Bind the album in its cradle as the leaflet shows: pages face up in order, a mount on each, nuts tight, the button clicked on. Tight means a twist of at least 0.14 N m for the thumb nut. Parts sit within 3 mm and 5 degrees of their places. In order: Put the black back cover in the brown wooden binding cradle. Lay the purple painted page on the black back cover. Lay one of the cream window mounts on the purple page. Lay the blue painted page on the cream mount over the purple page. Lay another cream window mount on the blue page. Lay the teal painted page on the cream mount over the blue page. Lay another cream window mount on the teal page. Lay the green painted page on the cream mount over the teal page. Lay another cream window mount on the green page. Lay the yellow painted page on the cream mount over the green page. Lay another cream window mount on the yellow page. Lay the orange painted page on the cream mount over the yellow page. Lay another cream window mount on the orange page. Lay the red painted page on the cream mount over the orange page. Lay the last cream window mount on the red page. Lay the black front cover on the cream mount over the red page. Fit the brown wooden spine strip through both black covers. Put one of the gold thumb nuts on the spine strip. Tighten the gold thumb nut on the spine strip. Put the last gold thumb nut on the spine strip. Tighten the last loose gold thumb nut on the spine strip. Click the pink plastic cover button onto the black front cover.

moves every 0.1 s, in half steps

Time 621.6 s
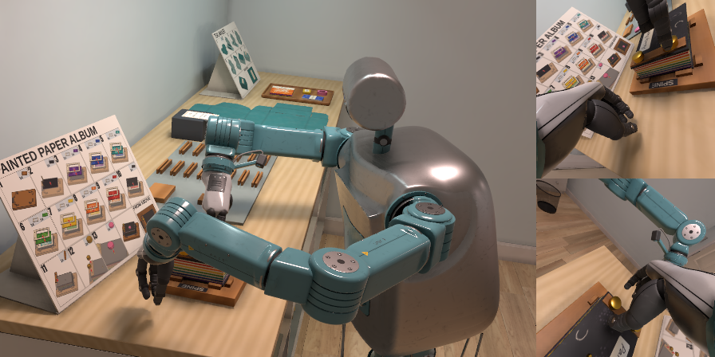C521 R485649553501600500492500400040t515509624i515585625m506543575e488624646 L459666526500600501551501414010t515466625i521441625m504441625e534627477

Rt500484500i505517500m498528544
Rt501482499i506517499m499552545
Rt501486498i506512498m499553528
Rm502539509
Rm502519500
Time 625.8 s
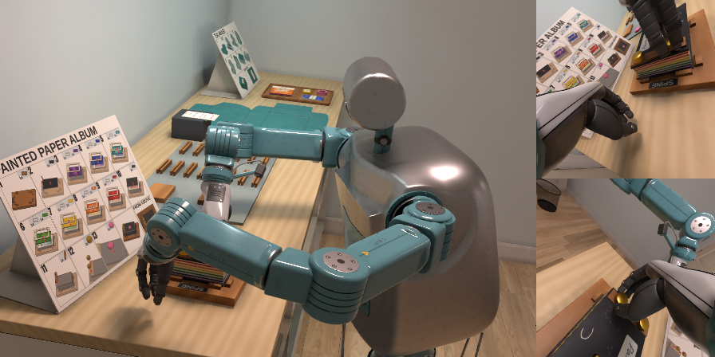C521 R484655553501600500492500400018t516532624i524564625m506565625e488626647 L459666526500600501551501414010t515466625i521441625m504441625e534627477

hold
Rt502520493
Rt501520493
hold
R498500502t501522492i498487496m500489496
Rt502525490i497486495m500488495
Rt502528488i497484494m500486494
Rt502529488i497483494m499485494
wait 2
R498500502502504500500
R498500502502508500500
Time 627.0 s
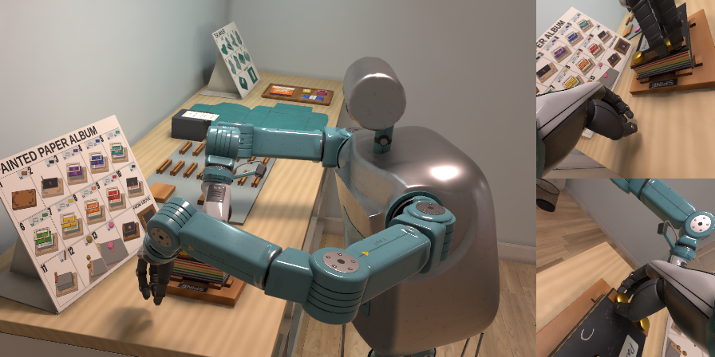C521 R484655553501600500490500401016t516533624i524563625m506564625e487626647 L459666526500600501551501414010t515466625i521441625m504441625e534627477

R498500502500512500500
R498500502500512500500
R498500502500512500500
R496500502502512500500
R496500502502512500500
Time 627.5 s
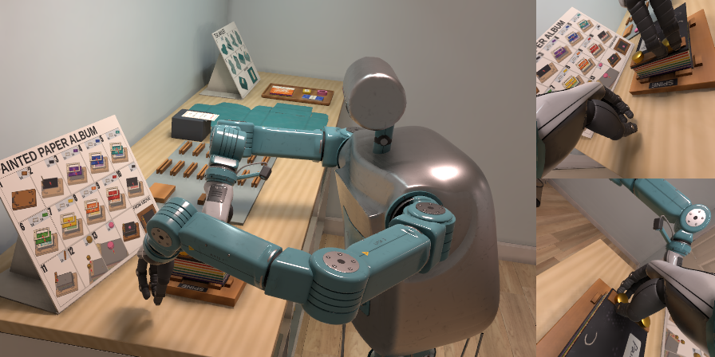C521 R485655553501600500481500402016t514533624i525562625m506564625e487625648 L460666526500600501551501414010t515466625i521441625m504441625e534627477

R496500502500514500500
R496500502500514500500
R494500502502512500500t505529487i497485494
R494500502502510500500
hold
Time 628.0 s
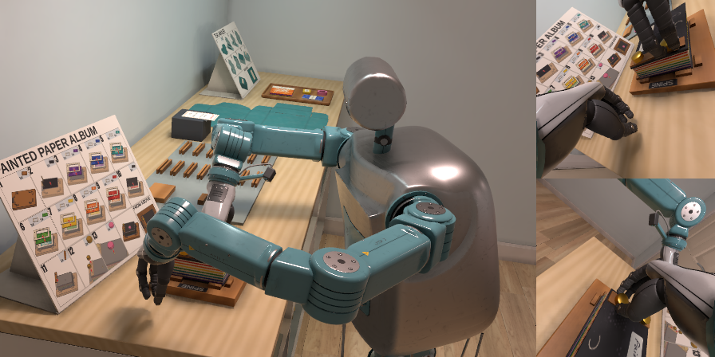C521 R485655553501600499471500404016t512532624i525561625m506565625e488624647 L460666526500600501551501414010t515466625i521441625m504441625e534627477

R494500502500506502500
R494500502500506502500t507529487m499484493
R494502504502506500500
R494502504502506500500
R494502502502506500500
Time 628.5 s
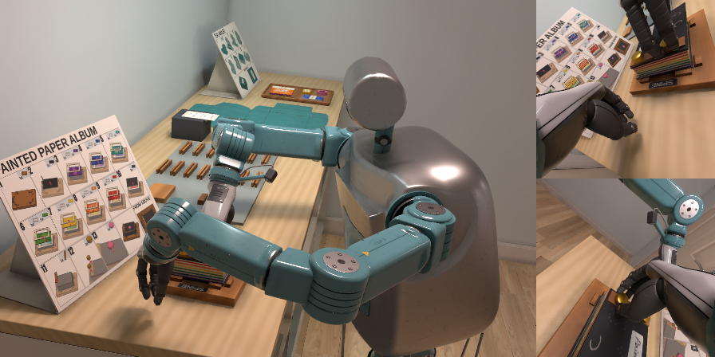C521 R484655554501600500467500406015t513533623i525562625m505564625e488624647 L460666526500600501551501414010t515466625i521441625m504441625e534627477

R496500502500506500500
R496500502500506500500
Rt508529487i496484494
R494500502502506500500
hold
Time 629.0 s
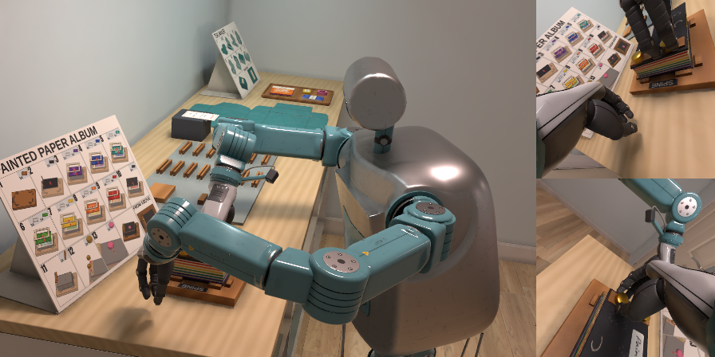C521 R484655554501600499464500407015t513533623i525561625m505564625e488624647 L460666526500600501551501414010t515466625i521441625m504441625e534627477

R496500502500506500500
R500500500500500500500
hold
hold
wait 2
R498498500500504500500
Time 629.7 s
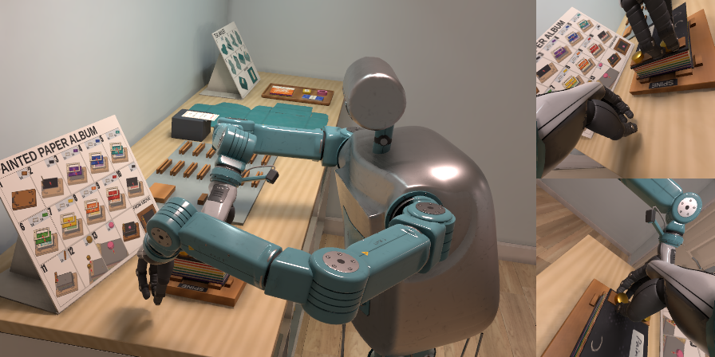C521 R485655554501600499464499407015t513533623i525561625m505564625e488624647 L459666526500600501551501414010t515466625i521441625m504441625e534627477

R498498500500506500500t509529487i495484494
R498500502502508500500
R498500502502508500500
R498500502502510500500
R500500500500498500500
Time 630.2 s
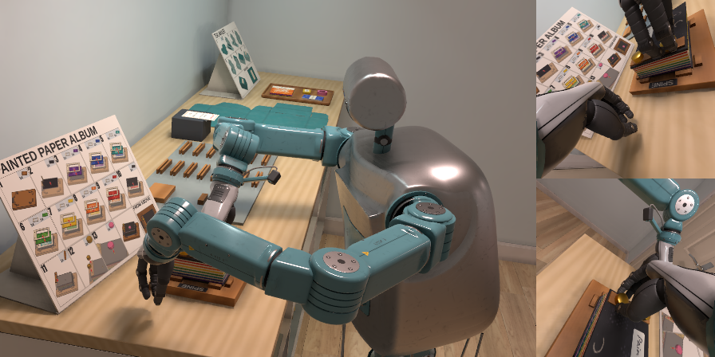C521 R485655553501600499459499409016t512533623i524562625m505565625e488623647 L460666526500600501551501414010t515466625i521441625m504441625e534627477

hold
Rt511529487
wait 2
Rt507519493i498490496m501490496
Rt501503499i500498499m500498499
Rt500499500i500501500m500501500
Rt500499500i499501500m499501500
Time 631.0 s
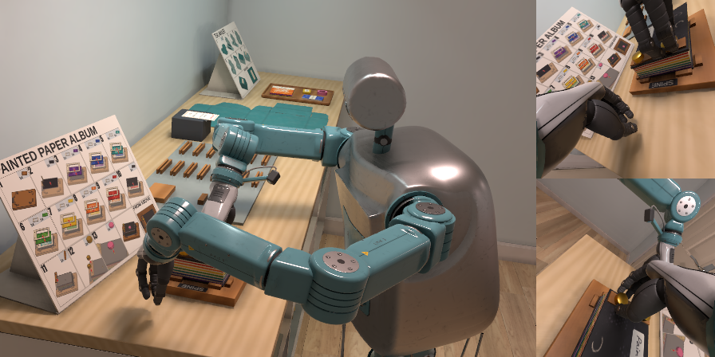C521 R485655553500600499462499408020t513531624i524564625m505566625e488624647 L459666526500600501551501414010t515466625i521441625m504441625e534627477

Rt500499500i499502500m500502500
Rt500498500i499502500m500502500
Rt501492500i500507500m500507500
Rt502489500i500509500m501508500
Rt502492501i500509500m501505500
Ri500503500
